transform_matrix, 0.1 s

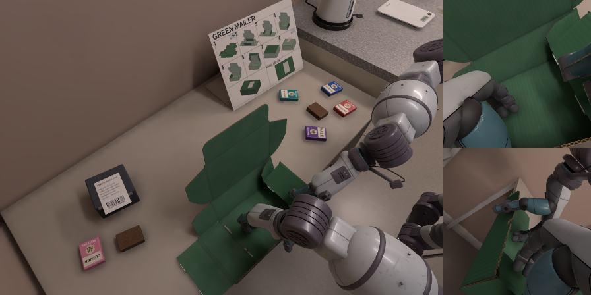R 440 441 880, 43 0 -90, 19 98 9, 43, tips 22 26 154, 29 89 154, 6 90 155. L 441 606 836, -23 -3 -97, -97 -11 24, 96, tips 21 1 153, 30 -114 155, 6 -118 154. Base. Camera 352 897 1628, 40 -43 -81, -72 -69 0
right matrix: -0.882 0.187 0.432 0.440 0.207 0.978 0.000 0.441 -0.422 0.089 -0.902 0.880; gripper: 0.043; thumb: 0.022 0.026 0.154; index: 0.029 0.089 0.154; middle: 0.006 0.090 0.155
left matrix: 0.114 -0.966 -0.234 0.441 -0.993 -0.111 -0.026 0.606 0.000 0.235 -0.972 0.836; gripper: 0.096; thumb: 0.021 0.001 0.153; index: 0.030 -0.114 0.155; middle: 0.006 -0.118 0.154
base: 0.000 0.000 0.000

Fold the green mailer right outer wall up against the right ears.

right matrix: -0.884 0.188 0.428 0.444 0.205 0.979 -0.007 0.446 -0.420 0.082 -0.904 0.858; gripper: 0.024; thumb: 0.022 0.043 0.150; index: 0.029 0.079 0.152; middle: 0.006 0.085 0.153
left matrix: 0.114 -0.944 -0.310 0.438 -0.994 -0.108 -0.037 0.605 0.001 0.312 -0.950 0.813; gripper: 0.110; thumb: 0.021 0.002 0.153; index: 0.032 -0.135 0.151; middle: 0.005 -0.124 0.155
